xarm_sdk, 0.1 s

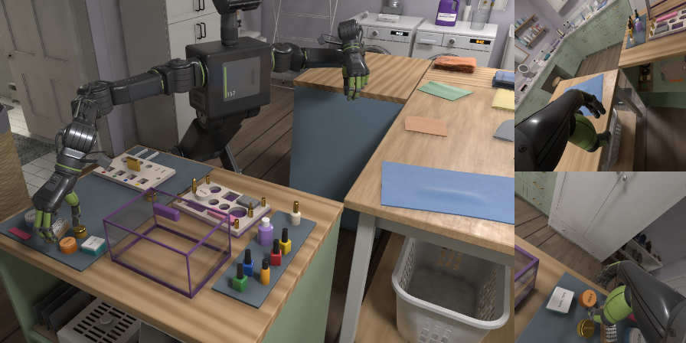R 436 -736 72, 0 0 -100, 40 -91 0, 49, tips 15 15 124, 24 79 125, 6 79 125, -10 40 66, -21 39 59. L 400 249 204, 1 0 -100, -91 42 -1, 32, tips 15 -23 124, 24 -70 125, 7 -70 125, -10 -41 66, -21 -39 60. Base. Camera 1352 -825 698, -70 50 -50, 58 82 1
right.set_servo_cartesian([436.0, -736.1, 72.0, -180.0, 0.1, 23.9])
right.set_gripper_position(436)
right.move_thumb(14.6, 14.7, 124.2)
right.move_index(23.6, 78.9, 125.2)
right.move_middle(6.1, 79.0, 125.4)
right.move_ring(-9.7, 40.3, 66.0)
right.move_little(-20.9, 38.7, 59.4)
left.set_servo_cartesian([399.8, 248.6, 203.8, -179.6, 0.2, -115.0])
left.set_gripper_position(285)
left.move_thumb(15.3, -23.3, 123.9)
left.move_index(24.1, -70.4, 125.2)
left.move_middle(6.6, -70.4, 125.2)
left.move_ring(-10.4, -40.6, 66.3)
left.move_little(-21.5, -38.7, 60.0)
base.move(0.0, 0.0, 0.0)

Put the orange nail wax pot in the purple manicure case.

right.set_servo_cartesian([436.1, -735.8, 68.8, -180.0, 0.1, 23.9])
right.set_gripper_position(435)
right.move_thumb(14.7, 14.8, 124.2)
right.move_index(23.6, 79.1, 125.2)
right.move_middle(6.1, 79.1, 125.3)
right.move_ring(-9.8, 40.4, 66.1)
right.move_little(-20.7, 38.6, 59.3)
left.set_servo_cartesian([399.9, 248.6, 203.8, -179.6, 0.1, -115.0])
left.move_thumb(15.4, -23.2, 123.8)
left.move_index(24.0, -69.8, 125.1)
left.move_middle(6.5, -69.6, 125.2)
left.move_ring(-10.4, -40.7, 65.9)
left.move_little(-21.3, -38.7, 60.0)
